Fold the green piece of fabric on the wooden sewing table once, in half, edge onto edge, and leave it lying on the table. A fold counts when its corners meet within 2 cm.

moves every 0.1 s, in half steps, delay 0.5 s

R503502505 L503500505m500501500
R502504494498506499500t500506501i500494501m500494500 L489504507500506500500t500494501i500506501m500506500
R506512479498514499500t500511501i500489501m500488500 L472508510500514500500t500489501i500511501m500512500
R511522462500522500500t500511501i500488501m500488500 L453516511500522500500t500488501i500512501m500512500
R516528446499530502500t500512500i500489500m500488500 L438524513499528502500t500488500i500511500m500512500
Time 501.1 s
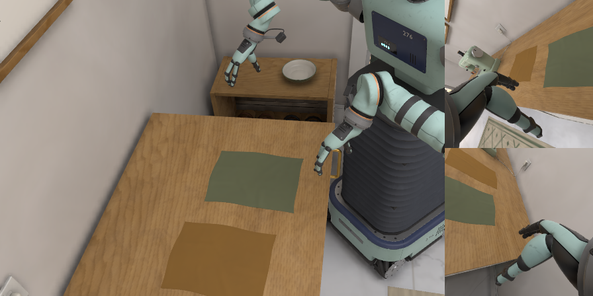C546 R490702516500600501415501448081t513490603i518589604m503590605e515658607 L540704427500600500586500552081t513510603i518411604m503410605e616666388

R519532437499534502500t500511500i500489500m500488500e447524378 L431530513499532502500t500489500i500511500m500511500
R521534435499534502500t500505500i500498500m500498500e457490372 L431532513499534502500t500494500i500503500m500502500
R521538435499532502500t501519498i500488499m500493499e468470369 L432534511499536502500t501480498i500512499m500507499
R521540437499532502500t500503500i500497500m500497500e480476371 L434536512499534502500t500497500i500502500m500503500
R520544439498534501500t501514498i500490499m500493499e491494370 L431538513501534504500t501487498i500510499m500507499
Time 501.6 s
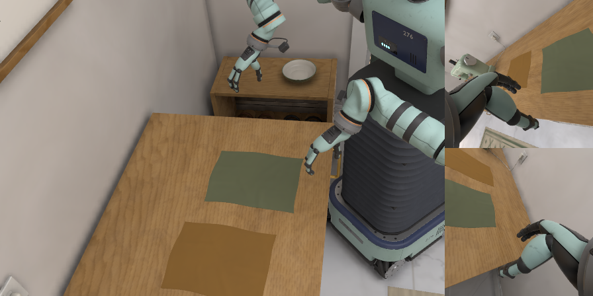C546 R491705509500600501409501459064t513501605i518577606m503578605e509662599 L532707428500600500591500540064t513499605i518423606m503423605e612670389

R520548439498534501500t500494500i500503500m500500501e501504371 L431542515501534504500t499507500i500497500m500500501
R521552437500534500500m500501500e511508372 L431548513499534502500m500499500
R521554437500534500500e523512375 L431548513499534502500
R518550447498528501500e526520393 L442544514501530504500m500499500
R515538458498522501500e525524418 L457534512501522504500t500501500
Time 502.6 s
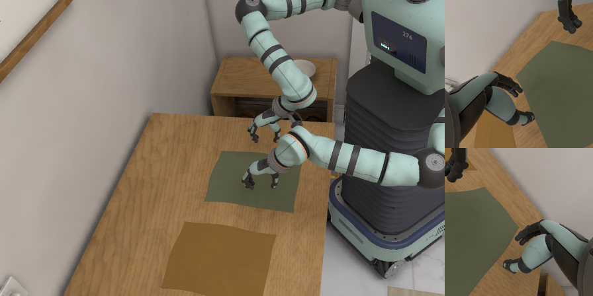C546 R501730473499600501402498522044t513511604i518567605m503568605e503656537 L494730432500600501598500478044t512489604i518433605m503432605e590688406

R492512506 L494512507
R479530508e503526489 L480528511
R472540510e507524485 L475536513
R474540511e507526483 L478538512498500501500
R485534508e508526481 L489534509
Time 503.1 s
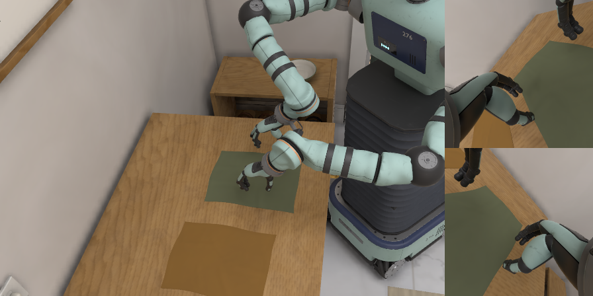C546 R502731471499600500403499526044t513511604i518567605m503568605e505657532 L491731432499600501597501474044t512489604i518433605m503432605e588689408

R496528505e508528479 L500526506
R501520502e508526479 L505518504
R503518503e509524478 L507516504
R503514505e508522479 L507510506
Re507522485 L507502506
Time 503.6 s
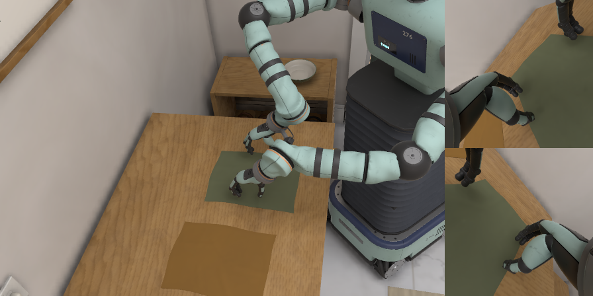C546 R495740472499600501403499526044t513511604i518567605m503568605e505659532 L485740434499600500597501474044t512489604i518433605m503432605e583691415

hold
L505502504
Rt499500501 Lt501500501
hold
Rt499501501 Lt501499501i500501500m500501500
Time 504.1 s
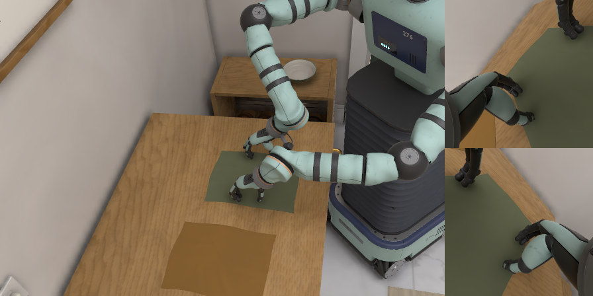C546 R495745472499600500403499526044t513511604i518567605m503568605e506660530 L485744434499600500597501474044t512489604i518433605m503432605e582694417

R501508504t499505500i500495500m500495500 L507506504t501495500i500505500m500505500
R501514504 L507510504
R501516504i500495500e509522476 L505512504i500505500m500505500
Rt500505500i500495500m500496500e512514474 Lt501495500i500505500m500505500
Ri500495500m500496500 L503512503i500505500m500505500
Rt500505500i500495500m500496500 Li500505500m500505500
Rt500506500i500495500m500496500 Lt501494500i500505500m500505500
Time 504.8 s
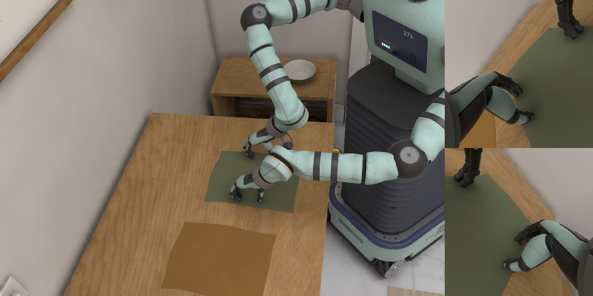C546 R495744472499600500403499526040t513512605i518564605m503564605e506660530 L485744434499600500597501474039t512488605i518436605m503436605e582694418

Ri500495500m500496501 L505512504500500500500i500505500m500505500
Ri500494500m500496501 Li500505500m500505500
R498516506502500501500t500507500i500494500m500495500 Lt501493500i500505500m500505500
Ri500494500m500495500 L503514503501500498500i500505500m500505500
R501518504500500500500t500508500i500494500m500495500 Lt501492500i500505500m500505500
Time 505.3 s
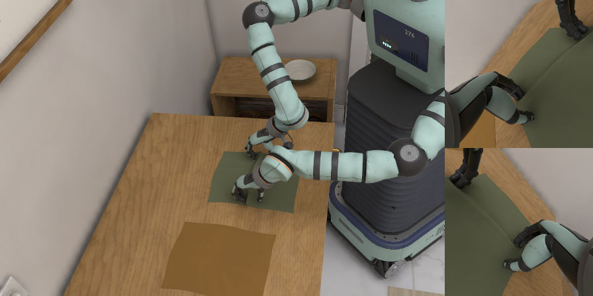C546 R495744472500600500403500526034t513512605i518558605m504558605e506659529 L485744434499600500597501474032t512488605i518443605m504443605e581694418

Rt500508500i500494500m500495500 Lt501492500i500505500m500505500
R498518506502500499500t500509499i500493499m500495500 Lt501491499i500505500m500505500
Rt500510499i500492499m500495500 Lt501490499i500505500m500505500
R501518504t500509499i500493499m500495500 Lt501490499i500505500m500505500
Rt500509499i500495499m500495500 L505512504t501491499i500505499m500505500
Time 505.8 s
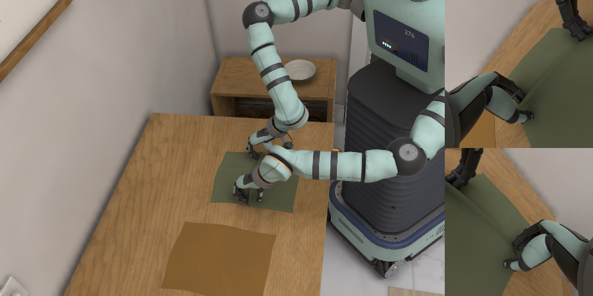C546 R495744472500600500403500526026t513513605i518552606m504552605e506659529 L485744434500600500597500474024t512486605i518449605m504450605e581693419

R498514506t500509499i500495499m500495500 L505510504t501493500i500505499m500505500
R498512506m500496500 L505508504t501493500i500504499
R498510506t500509499m500497500 Lt500493500
Rt501509499 L505506506t500491499m500501500
R498508506t501509500 Lt500490499
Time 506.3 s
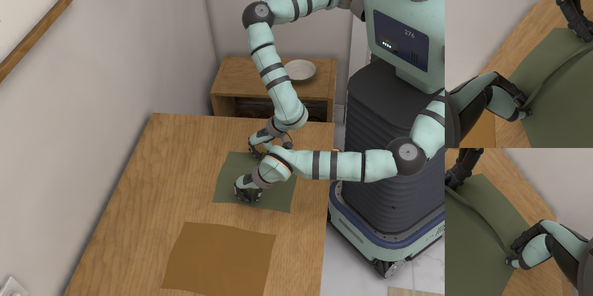C546 R495745472501600500403501526011t512519605i518542605m504543605e506659529 L485744434500600500597500474008t512479605i518458605m504459605e581693419

R498506506 L505504504t500490499
R498504506t500508500 L507502504t501493498i500502499
R498502506t500510499m500499500 L507498504t501488497i499506498m500503499
R500496506t500510499 L505494504t502484494i499509496m500505497
R503486505t500507498i500498499 L507482504t502482494
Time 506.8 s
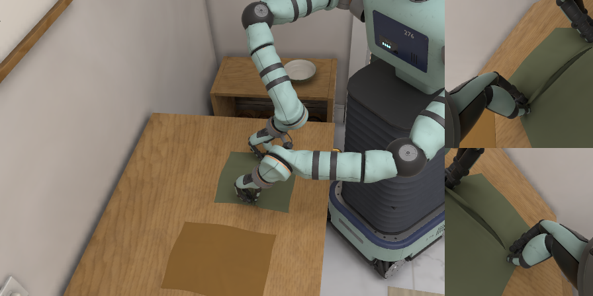C546 R495744472501600500403501526002t512523605i518539604m504538605e506658529 L485744434500600500597499474000t512475605i518462604m504462605e581693418

R505476506t501511497i499495498m500496499 L509470505i498509496
R505468504499500502500t502514495i498491496m500495498 L507464504499500502500
R503466503501500504500t502516494i498490495m501495497 L507462506501500502500
R501476504m501496497 L507472506
R501492504 L505488504
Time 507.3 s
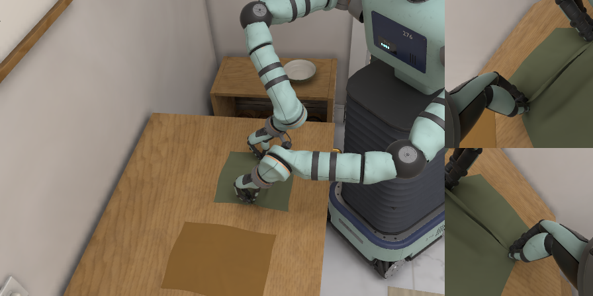C546 R495743472501600500403501526000t513532606i518539605m503539606e506657529 L484744434500600500597500474000t512471605i519462604m503463605e581693418

R501500502t502509497i499498499m500502499
Rt501502499i499502501m500504500
Rt502512496i498496498m500500498
Rt501510497m500499499
Rt501505498i499498499m500502500 L507512504t503473488i494513493m502506496
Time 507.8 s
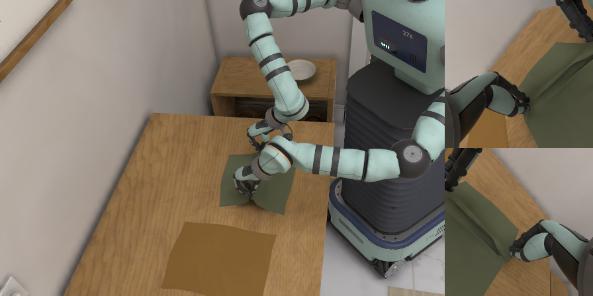C546 R495736472498600500403498526000t512534605i519538604m504537605e507651530 L485735434499600501597501474000t513471605i521463604m503464604e582690415

R503504503t501490501i501512502m500514502 L505532504t505462478i493520487m502510493
Rt501476501i501524502m500522502 L505540504t506461476i493522485m502511493
R503504503t501473500i501524500m500523500 L507536504t507461476i494524484
R503504503t500481499i500519498m500516499 L507524506t506466481i496519488m501507495
R503506503t500491499m500510499 L507510506t503488494i499500498m500491500
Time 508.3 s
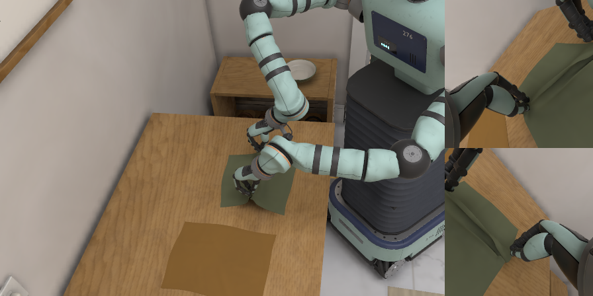C546 R495736472498600501403498526000t512536604i517541605m504540605e507651530 L485736434499600501597501474000t513471605i521463604m503464604e582690415

Lt501512500i501478502m500478502
R503504503m500503500 L507502504t501521501i500475501m500471502
R503504503 Lt501523501i499473500m500474500
R501506502 Lt500513500i498478498m500479499
R502506501 Lt500508500i499490499m500486499
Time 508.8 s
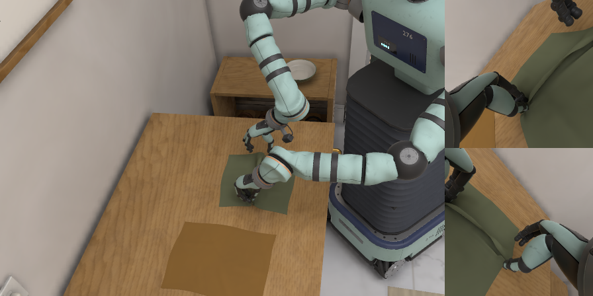C546 R495736472498600501403498526045t513510604i518568606m503567605e507651530 L484744434499600501597501474000t512470604i518461604m504463604e582694418

Li500500501m500495500
R503504503 Lt500505500i501505501m500504501
R503504503 Lm500506501
R503504503 L508502502m500505501
R503504503 Lt501491500i500505500m500501500
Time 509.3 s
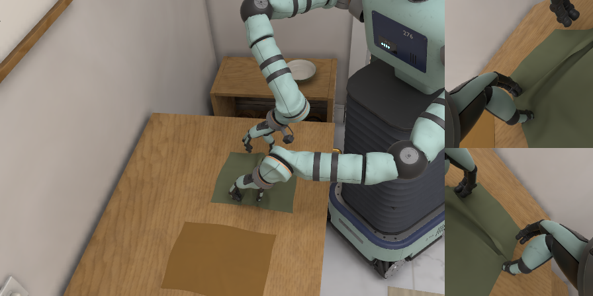C546 R495737472498600501403498526050t513508604i518571605m503571605e507652529 L484745434499600501597501474046t513487604i517428604m504429604e582694418

R501504502 Lt501480498i499510499m500503500
R501504502 Lt502476496i499513498m500505499
R503504503 Lt501484497i500509499m500506499
R503504503 Lt500495499i500504500m500505500
R503510503 L507492504t499503502i500498501m500501501
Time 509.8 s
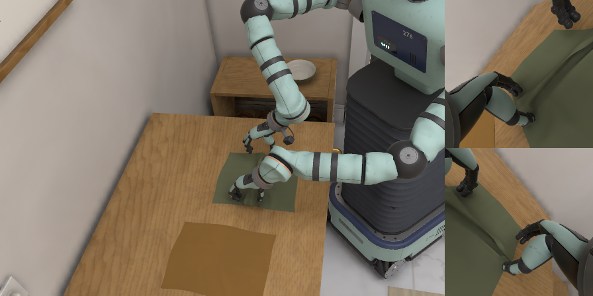C546 R496738471498600501403498526050t513508604i518571605m503571605e507653529 L484745434499600501597501474047t513491604i518432605m504431605e582694418

R503518503 L507480504t499515503i500489501m500494501
R503524503 L507478504t499525503i500482501m500488501
R501526502 Lt499524501i501482500m500488500
R501522504 Lt500516500
R503516505 Li500495500m500497500
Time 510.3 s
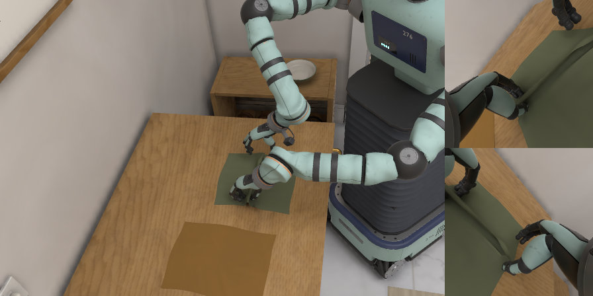C546 R496739471498600501403498526050t513508604i518571605m503571605e507653528 L484745434499600501597501474016t514469602i517445604m504437604e582694418

Rt500495500i500505500m500506500 L507502506
R503508505t500487500i500511500m500512500 L505512504
Rt500479498i500515500m500519499 L505516504t500505500i500495500m500495500
Rt501477495i500513499m500520498 L507512504t500511499i500490499m500489500
Rt501483494m500517498 L505506504t500511499i500489499m500488500
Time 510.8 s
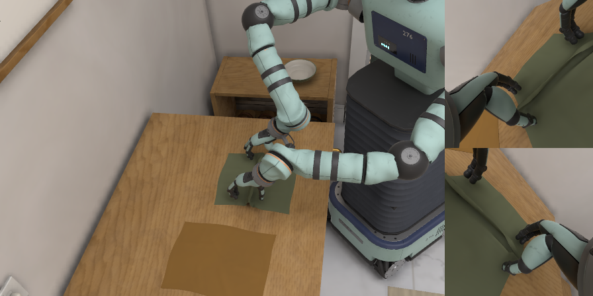C546 R496744471498600501403498526050t512508604i518571605m503571605e507657527 L485742434499600501597501474060t513496605i518424605m504424605e582693417

Rt501490495m500511498 L505504504t500509498m500490500
Rt500501501m500505500 Lt500506498m500493499
Rt500507503m500496501 Lm500495500
Rt500508504i499500500m500492502 L508502502
Rt500506502m500492501
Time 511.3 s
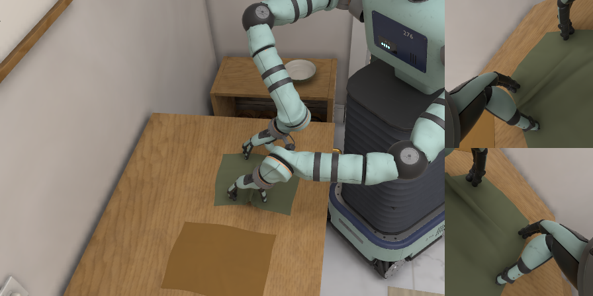C546 R496745471498600501403498526081t513487602i518588605m503591604e507658527 L485745434499600501597501474076t513505604i518416605m504417605e582694418

R501504502t499505502m500493501 L507502504498500499500m500501501
Rt499505502 Lt500499500
Rm500495501 Lm500503501
Rt500505501 Lt500498500
R501496504m500496501 L505492504t500498500m500504500
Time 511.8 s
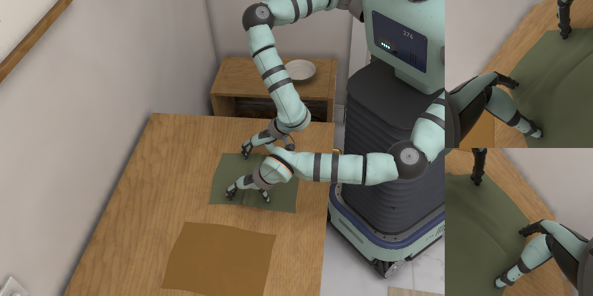C546 R496745471498600501403498526081t513486602i518589604m503594604e507658527 L485745434498600501597502474081t513513602i518411604m504406605e582695418

R501484504t500507502i500497501m500495501 L505480504t500496501m500505500
R501476504t500510501i500492501m500493500 L505470504t500486503i500506501m500508500
R501474504t500513501i500487501m500490500 L509470505t500482502i500511501m500512500
R501482504t500512500i500488500m500488500 L509480505t500484501i500514500m500512500
Rt500510500i500489500m500488500 L507490504t500489500i500512500m500512500
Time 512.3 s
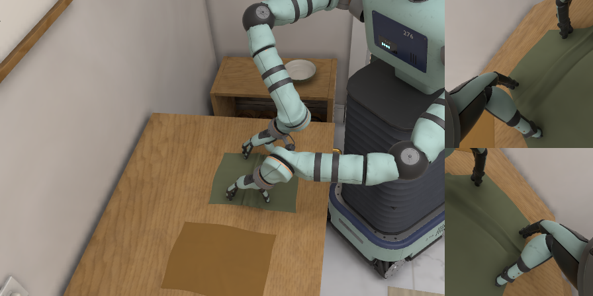C546 R496745471499600501403498526081t513491603i517589604m503588605e507658527 L485745434498600500597502474081t513511602i518411604m503408605e582695418

Rt500508500i500495500m500497500 Lt500498500i500510500m500511500
Rt501525496i500484499m500491499 Lt500499500i500506500m500505500
Rt500502500i501497500m500496500 L505498506t500499500m500504500
Rt501509498i500492499m500493499 Lt500494500i500505500m500503500
R503500505t500490501i500504500m500500501 Lt501477496i500516498m500509499
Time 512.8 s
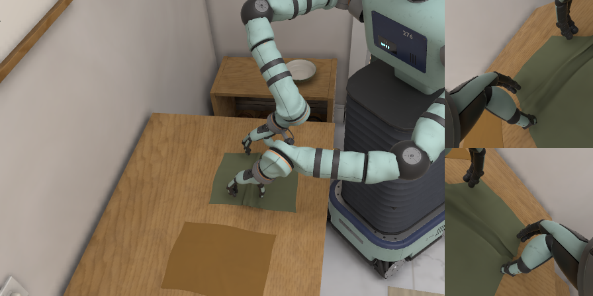C546 R496739471498600500403498526057t513505605i517575605m503575605e507654528 L485739434498600500597501474057t513493605i518424605m503423605e583692416

R504500507m500501500 Lt500495500i500503500m500502500
Lt500506500i500495500m500499500
Rm500501500
Lm500498500
R503502503
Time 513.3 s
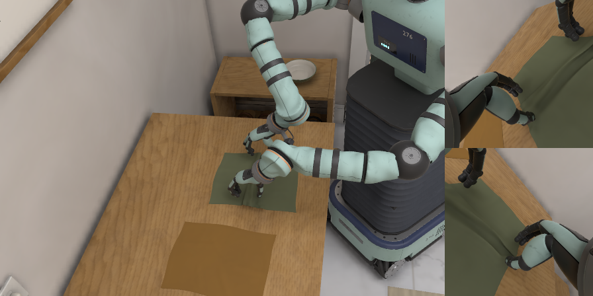C546 R495740471498600501403498526032t513519604i518563605m503566605e507654528 L485739434499600500597501474042t513487605i518434605m503432605e582692416

R503504503t500503500i500497500m500497500 L508500502t500502500i500498500m500498500
R500510500500494500500t500504500i500498500m500499500 L514508496500494500500
R497516497500490500500t500508499i500496500m500498500 L519514491500490500500
R498520499t500501500i500499500 L516518494
R501520502498498499500t500505499i500496499m500497499 L510518501500498500500
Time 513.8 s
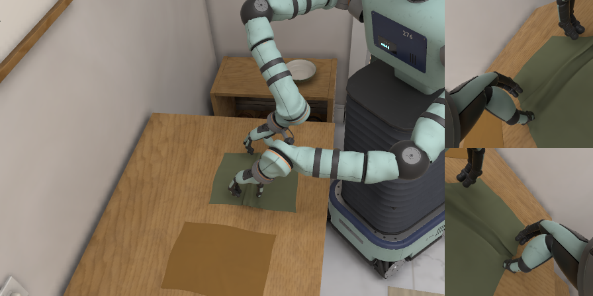C546 R496739471498600501403498526044t513511605i517567605m503568605e507653528 L485739434499600500597501474043t513489604i518433605m503433605e582692416

R501518502t500498500i501500500m500498500 L505514506
R501514504i500501500m500499500 L504512507
R503510505 L507508506
R503512505t500501500i500498500m500498500 L507508504t501496500i500503500m500502500
Rt499503500i500496500m500496500 Lt501494500i500505500m500505500
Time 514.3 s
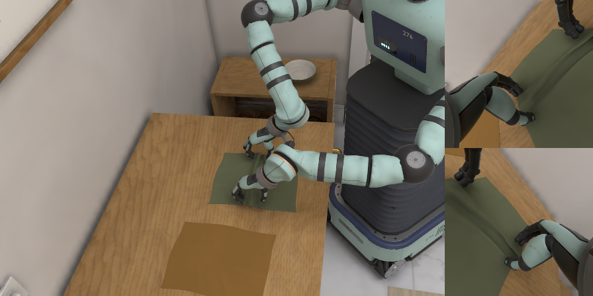C546 R495744470499600500402499521035t513517604i517563605m503565605e507656528 L487744432498600500598502479046t513490604i518431605m503431605e585695415

Rt499502501 L506510502i500505500
Rt499502501i500496501m500496501 Li500505500m500505500
Rt500503501i500496501m500496501 L503510503i500504500m500505500
R499514504t500503500i500495500m500495500 L503510505500500500500i500504500
Rt500505500i500493500m500495500 Lt501500500i500504500m500504500
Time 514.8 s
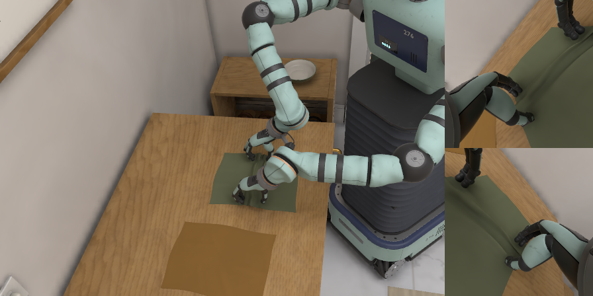C546 R495745470499600500402499521033t513518604i518563605m504563605e507657528 L487745432499600500598501479044t512489604i518433605m503432605e584695416

R501514504501500498500i500493500m500495500 L503510503500500500500i500504500m500504500
Rt500505500i500493500m500495500 Li500504500m500504500
Rt500505500i500497499m500495500 Li500504500m500504500
Rt500505500i500499499m500495500 L506510502501500498500i500504500m500504500
Rt500505500m500495500 Li500504500m500504500
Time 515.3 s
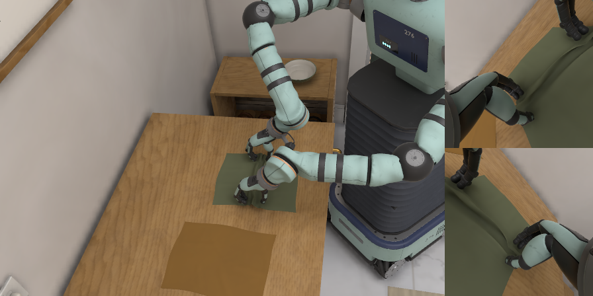C546 R495744470499600499402499521025t513519605i518557606m504556605e507658528 L487745432499600500598501479036t512488604i518440605m503439605e584695416

R501514504501500498500t500505500m500495500 Li500504500m500504500
Rt500505500m500495500 L507510504499500498500i500505500m500504500
Rt500506500m500495500 Li500505500m500504500
R500516506t500507499m500495500 Li500505500m500504500
R498516506502500501500m500495500 L506510502i500505500m500504501
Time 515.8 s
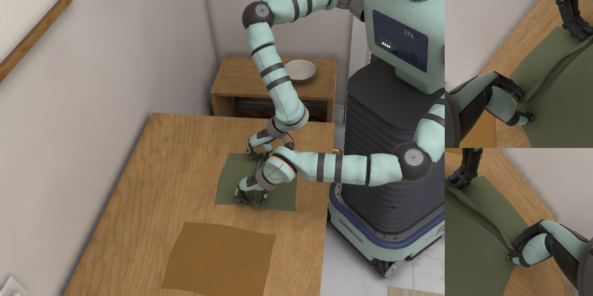C546 R495744470499600499402500521012t513525605i518552605m504549605e507658528 L487745432499600501598501479033t512490604i518444605m503445605e584695416

Rt500507498i500499499m500499499 Li500506500m500504501
Rt501512497i500495499m500499499 Li500506500m500505500
Rt501517495i500492498m500498498 Li500506500m500505500
Rt501517494i500493498m500497498 Li500506499m500505500
Li500506498m500505500
